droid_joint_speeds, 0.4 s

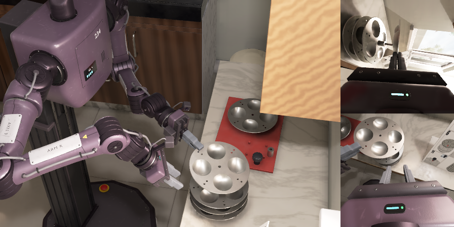R joints 62 73 -57 122 -63 -10 -81, 505 -215 215, 49 33 -81, 56 -83 0, 34. L joints -4 8 -47 117 27 -30 -96, 508 -57 191, 90 -38 -21, 19 -8 98, 2. Torso joints 780. Base. Camera 931 -1078 1387, -33 65 -69, 91 41 -4

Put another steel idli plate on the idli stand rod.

[0.00, 0.00, 0.00, 0.00, 0.00, 0.00, 0.00, 0.69, -0.01, 0.01, 0.00, -0.04, -0.01, 0.05, 0.03, 1.00, 0.000, 0.000, 0.000, 0.000]
